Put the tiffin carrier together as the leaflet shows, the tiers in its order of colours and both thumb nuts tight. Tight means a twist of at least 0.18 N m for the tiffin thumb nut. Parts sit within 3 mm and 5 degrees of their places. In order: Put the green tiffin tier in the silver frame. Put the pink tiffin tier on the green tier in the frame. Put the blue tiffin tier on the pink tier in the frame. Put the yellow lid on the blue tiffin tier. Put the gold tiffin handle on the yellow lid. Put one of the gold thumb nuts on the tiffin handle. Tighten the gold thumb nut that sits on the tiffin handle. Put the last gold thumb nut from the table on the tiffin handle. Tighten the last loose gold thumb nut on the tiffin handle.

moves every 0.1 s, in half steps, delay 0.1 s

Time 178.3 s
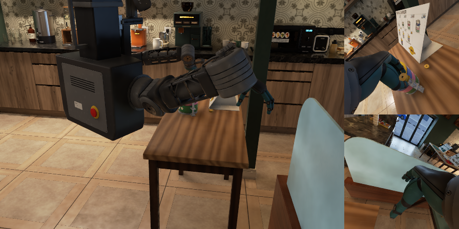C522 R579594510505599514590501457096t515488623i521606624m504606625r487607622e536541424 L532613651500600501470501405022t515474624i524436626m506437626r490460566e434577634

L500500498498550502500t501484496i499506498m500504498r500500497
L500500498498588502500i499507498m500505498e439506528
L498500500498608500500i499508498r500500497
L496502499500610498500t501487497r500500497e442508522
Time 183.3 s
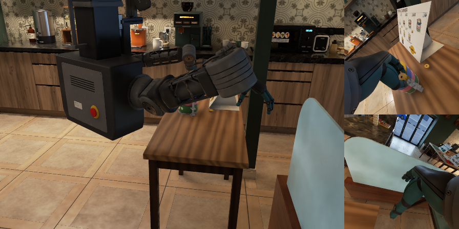C522 R579594510505599514590501457096t515488623i521606624m504606625r487607622e536540424 L533613650500600500474500403019t514470624i524437626m506436625r490460561e436580632

hold
L502496500
Lt505470488r500499497
hold
hold
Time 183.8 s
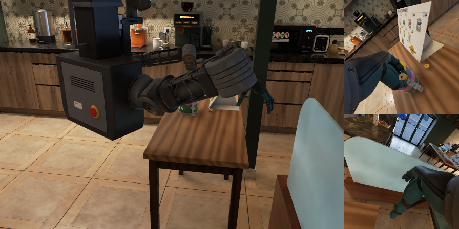C522 R579594510505599514590501457096t515488623i521606624m504606625r487607622e536540424 L533613651499600500474500403019t514471624i524437626m506436625r490459557e436580632

L500498500500512500500r500499499
L500498500500530500500
L500498500500550500500
L500498498500560500500e456504521
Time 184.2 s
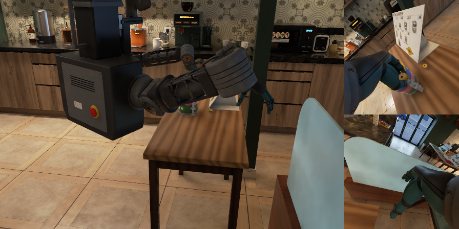C522 R579594510505599514590501457096t515488623i521606624m504606625r487607622e536540424 L533613651499600501452500412018t516471624i524437626m506437625r490458556e432581634

L500498498500544498500
hold
hold
hold
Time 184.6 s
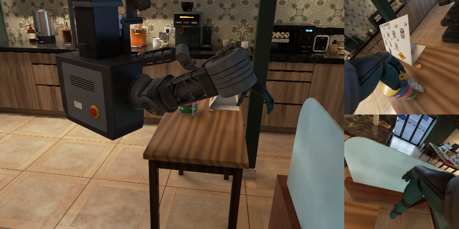C522 R579594510505599514590501457096t515488623i521606624m504606625r487607622e536540424 L533613650500600501440501420018t517471624i524437626m506437625r490458556e427581636

L500498498500514500500t501469487m499513494r500499500
L500498500500528502500
L500498500500534500500
L500498500500532500500t500470488
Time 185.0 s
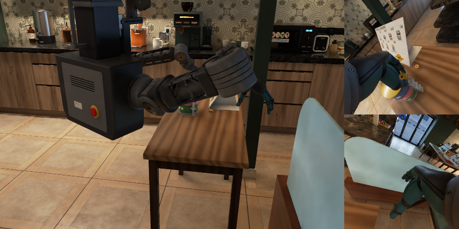C522 R579594510505599514590501457096t515488623i521606624m504606625r487607622e536540424 L533613650500600501427501432018t517470624i523437626m505438625r490457556e425582637

L500498500500522500500
hold
hold
Lt499470488
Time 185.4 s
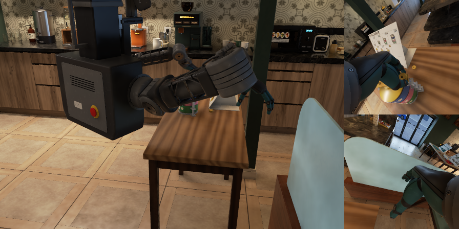C522 R579594510505599514590501457096t515488623i521606624m504606625r487607622e536540424 L533613650500600501422501437018t517470624i523437626m505438625r490457556e424582638

hold
L502498500500508500500
L502498500500520500500t498470488
L500500500498538500500
L500500500498558500500
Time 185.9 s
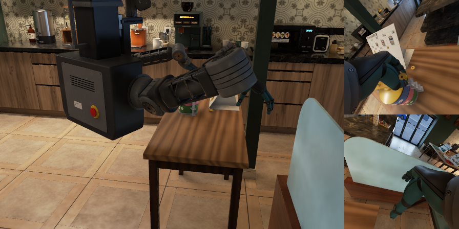C522 R579594510505599514590501457096t515488623i521606624m504606625r487607622e536540424 L533614650500600501415500448018t516470624i523437626m505438625r490457556e422583638

L500500500500556500500e489504504
L500500500500532500500
Lt497470488
hold
